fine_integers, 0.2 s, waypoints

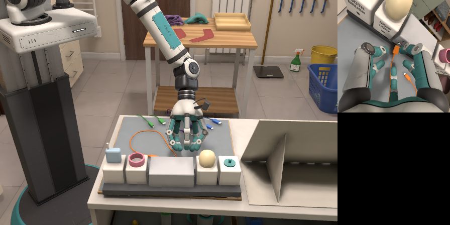R 728 167 927, 49 -46 -74, -82 -54 -21, 49, tips 0 -33 147, 31 -10 146, 19 26 147, -19 26 147, -31 -10 147. Base. Camera 1299 -414 1560, -64 56 -53, 67 75 0
72837,16701,92700,24043,-14195,10490,4908,0,-3271,14655,3124,-995,14644,1893,2623,14666,-1905,2641,14653,-3115,-1004,14673,0,0,0

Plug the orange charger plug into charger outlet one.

72048,16563,92250,24972,-13574,9927,3969,0,-2771,14655,2715,-894,14643,1588,2214,14665,-1604,2242,14653,-2615,-804,14673,2,4,1
